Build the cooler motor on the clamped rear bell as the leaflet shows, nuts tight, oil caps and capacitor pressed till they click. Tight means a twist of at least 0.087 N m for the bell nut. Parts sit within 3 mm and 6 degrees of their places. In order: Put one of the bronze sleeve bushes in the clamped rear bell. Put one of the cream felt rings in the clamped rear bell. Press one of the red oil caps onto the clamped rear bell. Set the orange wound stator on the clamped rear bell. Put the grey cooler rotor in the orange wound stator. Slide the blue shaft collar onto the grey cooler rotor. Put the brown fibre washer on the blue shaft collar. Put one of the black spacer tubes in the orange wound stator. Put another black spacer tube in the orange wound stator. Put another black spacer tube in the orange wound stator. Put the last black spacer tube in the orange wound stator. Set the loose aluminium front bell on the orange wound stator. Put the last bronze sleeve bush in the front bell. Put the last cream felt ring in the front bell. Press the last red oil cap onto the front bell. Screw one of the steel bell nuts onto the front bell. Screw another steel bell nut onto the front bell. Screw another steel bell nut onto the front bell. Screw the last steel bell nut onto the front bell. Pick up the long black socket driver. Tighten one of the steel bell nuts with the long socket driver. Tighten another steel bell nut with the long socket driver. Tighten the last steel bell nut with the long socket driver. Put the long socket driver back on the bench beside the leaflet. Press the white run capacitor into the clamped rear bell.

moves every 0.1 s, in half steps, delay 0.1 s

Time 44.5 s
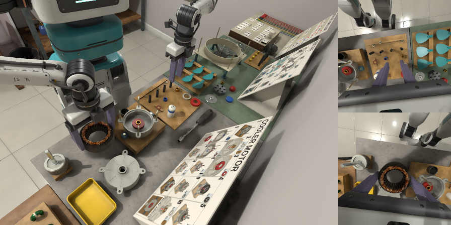C550 R458641339499600500565500576110e385563324 L524634413500600500564500577040e553574482

R544416530
R550422533
R559440541499502499500e562470514
R567462547e571478519
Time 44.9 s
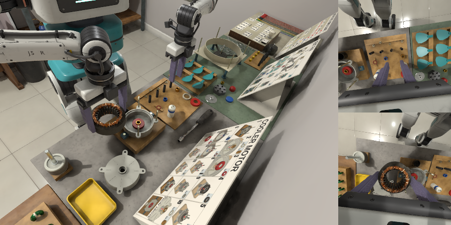C550 R466627344499600500565500576110e394555325 L524634413500600500564500577040e553574482

R566480545e567488520
R556488541e560492521
R543492532e546498518
R534490526e536496516
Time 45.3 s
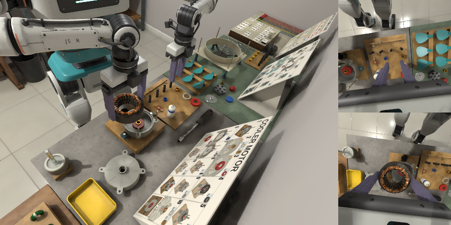C550 R481623355499600500566501575110e410553329 L524634413500600500564500577040e553574482

R532490523e533498516
R532494523e530498515
R523514517e524508511
R512534510500502500500e517518506
